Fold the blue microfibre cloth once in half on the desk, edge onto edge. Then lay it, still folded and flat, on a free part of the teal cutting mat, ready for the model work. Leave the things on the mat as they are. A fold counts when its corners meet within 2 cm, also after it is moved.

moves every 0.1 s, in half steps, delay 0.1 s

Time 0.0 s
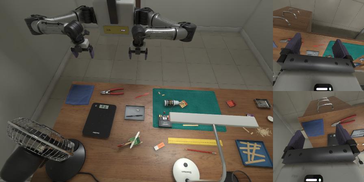C557 R416647415500600500600500493094e343614450 L502659425500600500600500494094e580624446

hold
B500496500
B500485500
B500471500
B500457500
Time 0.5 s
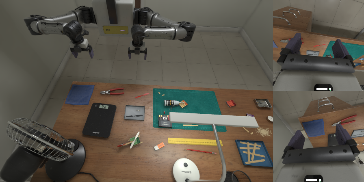C557 R414647416500600500600500494094e341614450 L500659425500600500600500494094e578624446

B500446500
B500438500
B500436500
B500438500
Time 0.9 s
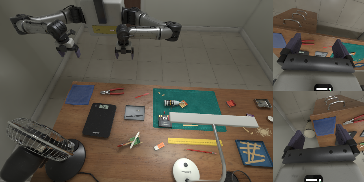C557 R389647417500600500600500493094e320614451 L476659427500600500600500494094e557624448

B500443500
B500451500
B500463500
B500478500
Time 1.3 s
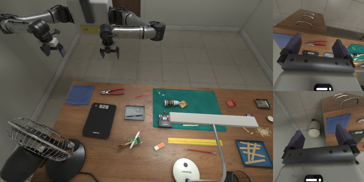C557 R364647419499600500600501493094e292614453 L451659428500600500600500494094e530624449

hold
hold
hold
hold
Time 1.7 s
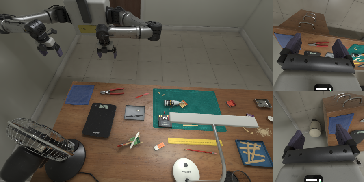C557 R364647419500600500600500494094e291614453 L451659428500600500600500494094e528624450

hold
hold
hold
hold
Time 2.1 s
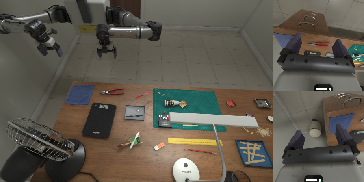C557 R363647419500600500600500493094e291614453 L450659428500600500600500494094e528624449

hold
hold
R502506490500492500497 L492504488500508500497
R505516478500482500490 L485510472500518500490
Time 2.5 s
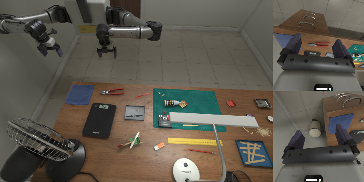C557 R363647418500600500600500495094e291614453 L449659428500600500600500492094e527624449

R509526458500468500500 L475518450500532500500
R511534444500456500485 L465522435500544500482
R513540434500448500500 L457526421500552500500
R514544432500444500492 L454530416500556500483
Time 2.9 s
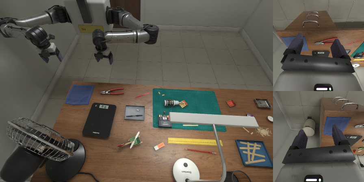C557 R365653409500600500598500519076e294617450 L444663417500600501595500468080e522627444

R515546429500442500500 L455530413498560501500
R516548426497440499492e540524472 L454532411498560501492e434512462
R516548426497440499500 L452530412498560501500
R515548427498440501491 L452530412498560501491
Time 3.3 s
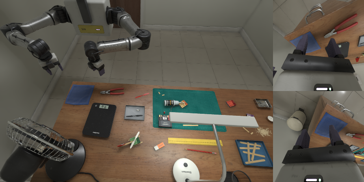C557 R368662395500600500582500558060e302623444 L434669399500600501574501432060e509630435

R515546429500440500500 L451530410497560499500
R515546429500442500491 L452530412497558499492
R516546426499442498500 L452532412498558501500
R516548426497442499494 L454532411500558500493
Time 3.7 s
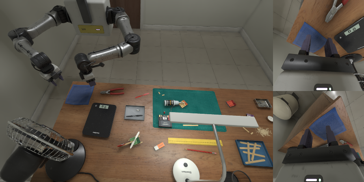C557 R371672380500600501551499586042e313629438 L424675381500600500539500408043e493633428

R515544433497444499500 L457528416498556501500
R512538441498450501497 L459524426498550501497
R509528454498462501500 L469520444497538499500
R507520468498474501500 L480514463497526499500
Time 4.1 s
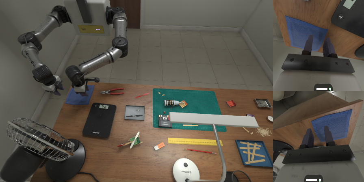C557 R374680366500600501515499599033e326634434 L415681365500600501502501400033e474636424

R503510483 L491506480498514501500
R502504495500496500500 L496502491
R502502499
hold
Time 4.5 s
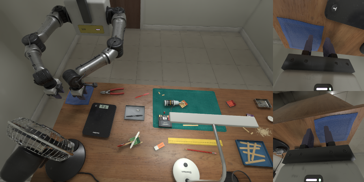C557 R375682363500600501506499600033e332636433 L413683361500600500493500400033e466637424

hold
hold
R505512497 L497512499502500499500
R510526493502500499500e522508496 L494528496504500498500e477504498
R518546492506500499500e542518496 L489548492506500499500
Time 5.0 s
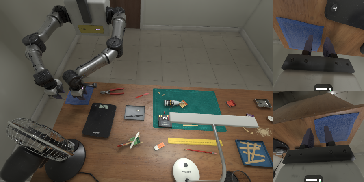C557 R376684363500600500507500600033e333636433 L413684361500600501493501400033e465637424

R521556488509500500500 L490556489506500499500
R520558491506500499500 L490558493506500499500
R513552494504500498500 L494552496504500500500
R505542497 L496542497
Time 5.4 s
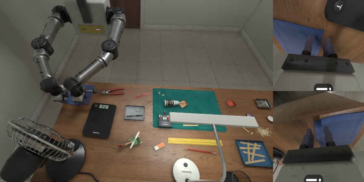C557 R379695361500600505507495600033e343641432 L411695359501600505493505400033e457642425

R502534499 L497534499
R499524498 L499524498
R500520500 L502520499
R500512500 L500512500
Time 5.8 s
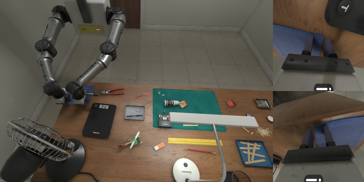C557 R380702361501600506507494600033e347646432 L411702359500600506493506400033e453646425

hold
R500502500501500502497
R500502500501500502496
R500502500500500500490
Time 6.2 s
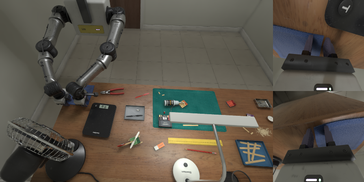C557 R380702360500600506506494600034e347646432 L411703359500600506493506400033e453647425

R500502500500500500509
R498502501
hold
hold
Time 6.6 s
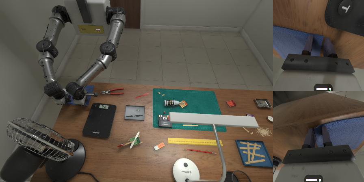C557 R380702360500600507506493600028e348646432 L411702359500600506493506400033e453647425

hold
R499504503500502500493 L501504502500500500492
R500504504500500500490 L501506502500500500484
R500504504500500500490 L500506504
R501504506500500500490 L501506506500500500476
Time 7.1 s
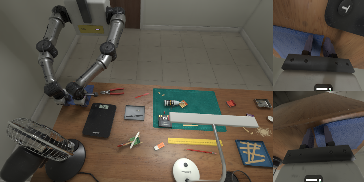C557 R380702360500600507507493600032e348646432 L411703359500600506493506400033e453647425

R500504504500500500490
R500504504500500500490 L501506502499500498490
R500506504498500501493 L502506504499500498494
R500506504498500501494 L502506504498500501495
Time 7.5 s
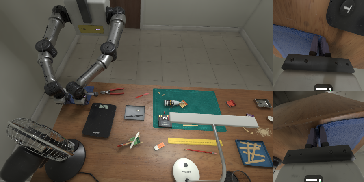C557 R380702361500600507507493600009e346646432 L411702360501600506493507400009e454647425

L502506504498500501495
R501504506 L501504506498500501495
R500492509491500500500 L502494508491500500500
R500480513483500501500 L501480513483500501500
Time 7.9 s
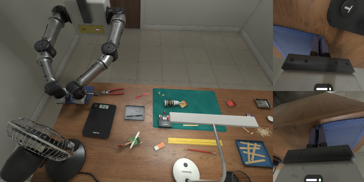C557 R380702362500600506507494600006e345646432 L411702360500600506493506400005e456647425

R500468524475500503490e417474506 L503470525476500500500
R503464534472500502500e414466509 L503466534472500502500
R503470545473500499500 L506472546472500502500
R504480556476500500500 L506478555475500503500
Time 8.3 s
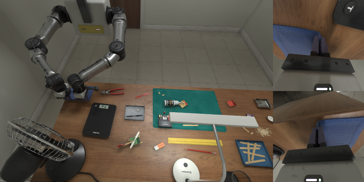C557 R380697366498599490507511599004e329642433 L411697364500599490493490401005e471644425

R506484561476500500500 L506484561477500502500e566482509
R507486558477500502500 L507486558478500501500
R505488548480500500500 L507488548481500502500
R504488533485500500500 L504490533485500500500
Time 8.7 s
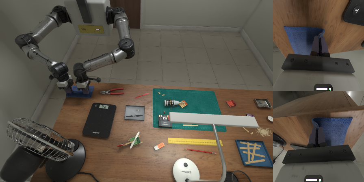C557 R381693378498596472507528596004e316638437 L412693376498596472493472404005e485640427

R502494519 L502496519491500500490
hold
L500500500
hold
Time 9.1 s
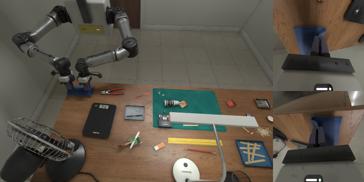C557 R382691383498594466507534594004e312638438 L413692381498594465494465406005e489640428

R500500500498500501500
hold
hold
hold
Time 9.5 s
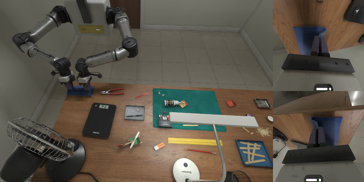C557 R382691383498594465506535594004e312638438 L413692381498594465494465406004e489640428

R500500504491500500500 L500500504492500502500
R501502511483498501500 L501502513483500501500
R502504519475498503500 L503504521474498501500
R501506522470498503500e487500506 L504506522470498501500
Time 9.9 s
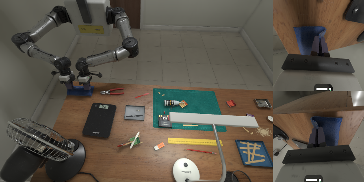C557 R382691383497592460506540591004e311638439 L413692382497592460494460408004e491640428

R501506522468500502500e487504506 L502506523468498502500
R501506522468500502500e487508506 L501508522468500502500
R502512523468500502500e489514505 L502512523468500502500
R502512523470500501500e495520504 L502512523470500501500
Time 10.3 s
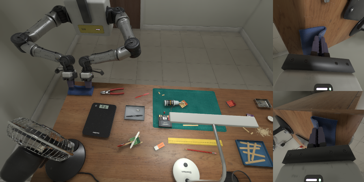C557 R382693388496581441505559581004e308639440 L414693387497581441495441419004e494642429

R500518515478500501500e499522503 L500518515480500500500
R499518507491500500522 L500518504489500501522
R499512498 L500512500
R499504498 L500504500
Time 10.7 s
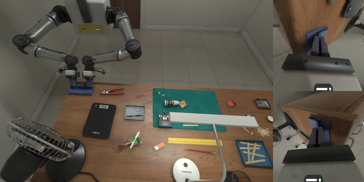C557 R383696392496571430504570571004e307642441 L414696390496571430496430429004e495646430

hold
hold
hold
hold
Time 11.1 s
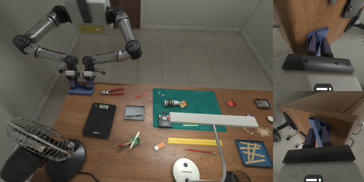C557 R383697392496571430504570571026e307643441 L414697390496571429496429430026e495646430

hold
R501498502 L500498500502500499500
R501488511504500500500 L501488511506500499500
R500478520511500499505 L500478520511498499505
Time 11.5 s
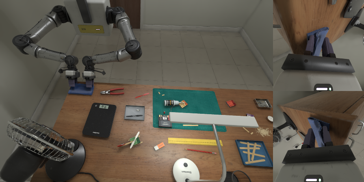C557 R383696392496571430504570571026e307643441 L414697390496571430496430429026e495646430

R498472519516506497500 L505472520517492503500
R493474514522516490509 L509474514523484507509
R489482505527530483500 L512482503528472513500
R487488495530540479512 L513490494533460518512e497498499
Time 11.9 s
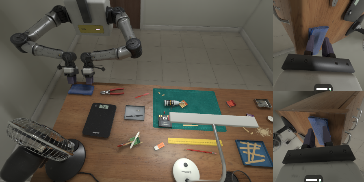C557 R382691395495580440513560579030e306640441 L415691394499580440504440420029e496643430

R486492489531546477500 L514494487534454522500e497500499
R485494487533546476504 L513492485534454522504
R485494487533546476500 L515494484534454522500
R485492487533546476503 L513492485533454520503
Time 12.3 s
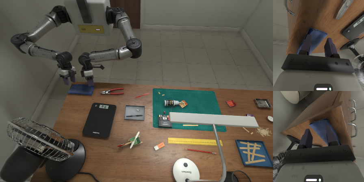C557 R378689393494593465552533579042e306641441 L418690391501593464542467416042e496644430

R485494487533546476500e500502500 L513492485533454520500
R487494486531546477503e502504499 L510492484534454522503
R487492486529544478500 L510492484533454520500
R490492487529542478500 L511492486533458518500
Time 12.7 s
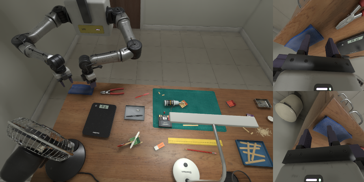C557 R376688390503599488579505562048e306643441 L420688388495599488572495430048e496646430

R491494491525534482500 L507494490525466515500
R495496494516524488500 L506496493518476511500
R497498499508512494500 L503498496510488507500
R499500498503504496503 L501500497504496503503
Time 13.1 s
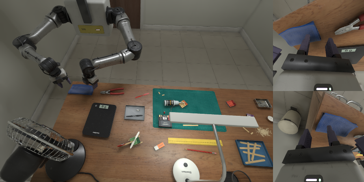C557 R374687389511599499588490546048e306645441 L422687386488599501583510445048e495648430

R499500498
L500500500
hold
hold
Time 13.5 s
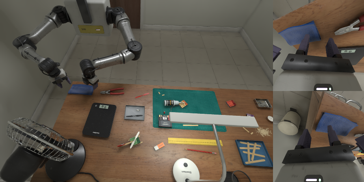C557 R374687389513599500588489545051e306645442 L422687386488599501583511445051e495648430

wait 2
R504506500501512502496 L496506500500490500496
R509514500503524501490 L491514500502476499490
R513526500504536500500 L486524502504464500500
R516532501506544499484 L482532504506454499484e486512498
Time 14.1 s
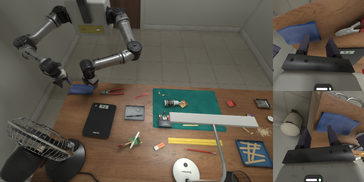C557 R375688388512599499592489538051e307645441 L421688386488599501587511452051e495649430

R518534500506550499500 L480534505506450499500
R517534499506550499497 L481534502506450499500
R513536500504536500500 L487536500504462500500
R507538501502522499500 L491538500502478499500
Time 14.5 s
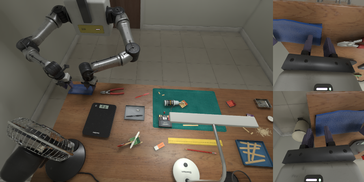C557 R379696388512599500599488501033e310651441 L417696387488599501599512488035e491653430

R503534501500510500500 L496534502500490500500
R500530500 L499528503500498500497
R500516500 L500516500
hold
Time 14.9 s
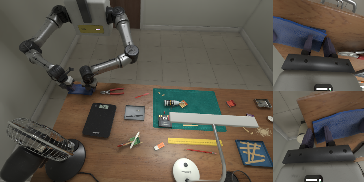C557 R380702389512599499599488495034e311654441 L416702387488599501599512495035e490656430

hold
hold
hold
hold
R502502499500500500492 L501504502500500500493
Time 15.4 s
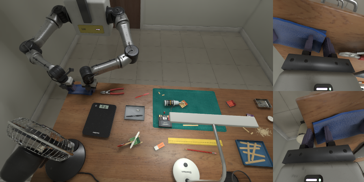C557 R380702389512599499599488495034e311654441 L416702387488599501599512494032e490656430

R504502500500500500484 L498504501500500500490
R507504501 L498506501501500497490
R507504501500500500476 L499506503501500497490
R504504500 L501506502501500497493
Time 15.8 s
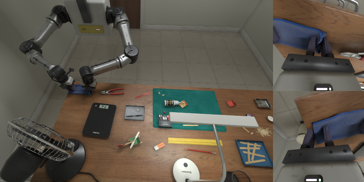C557 R380702388513599499599487495025e312654441 L415702387487599501599513494017e490656430

R504504503501500502492 L501506502499500498493
R504504503501500502494 L499506503499500498494
R504504503501500502495 L499508503501500497495
R505504502501500502495 L497508504
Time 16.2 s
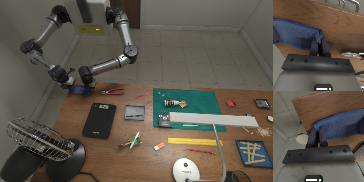C557 R382702388512599499599487494010e313654440 L414702387487599500599513495008e489656430

R505502502500498500495e505494496 L496504502
R503492501500498500495e501490497 L496494502
R499476498e502482495 L497478499500500500500
R499456494 L497458495
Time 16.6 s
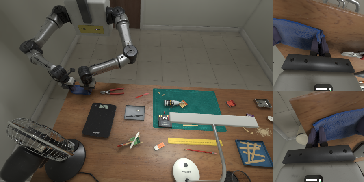C557 R382701388512599499599488495009e313653440 L413701387488599501599512495007e488656430

R499440489 L499442487
R499430483 L497432479
R495430476 L495428476e486456489
R492424468 L493422470500502500500e479452488
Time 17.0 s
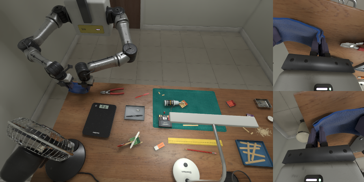C557 R382690386512599499599488495009e314647439 L413691384488599501599512495007e487651428

R492418464 L491416462e473448489
R493418461500502500500 L492420460
R494428463 L494428463
R494446474 L494448474
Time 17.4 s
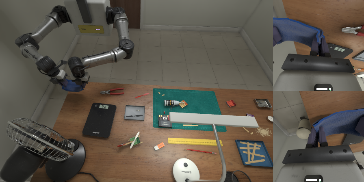C557 R380672378512599499599488494009e319636436 L411672376488599501599512494007e480638425

R497464484 L495464485
R498482492 L498484492
hold
hold
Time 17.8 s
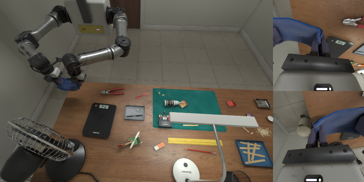C557 R380665375512599499599488494009e321633435 L410666373488599501599512494007e477636425

L500500500
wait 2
B500503500
B500508500
B500514500
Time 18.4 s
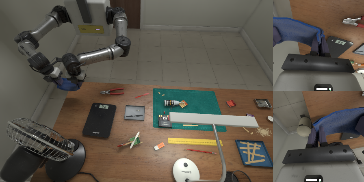C557 R380665375512599499599488494009e321633435 L410666373488599501599512494007e477635425

B500520500
B500526500
B500531500
B500536500
